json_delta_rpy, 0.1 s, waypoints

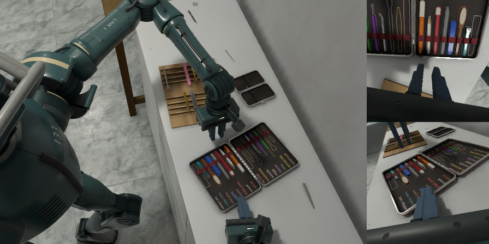R 536 100 818, -19 90 -39, 98 21 1, 0. L 444 284 848, 7 -9 -99, -86 -51 -1, 17. Base. Camera 422 -244 1747, -8 52 -85, 99 16 1

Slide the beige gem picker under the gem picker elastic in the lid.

{"right": {"position": {"x": -0.4, "y": -0.7, "z": -5.7}, "rotation": {"roll": -0.8, "pitch": 0.0, "yaw": 0.1}}, "left": {"position": {"x": -17.1, "y": 74.3, "z": 0.3}, "rotation": {"roll": 1.5, "pitch": 0.8, "yaw": -2.4}}, "base": {"forward": 0.2, "left": -0.2, "turn_left": 0.0}}
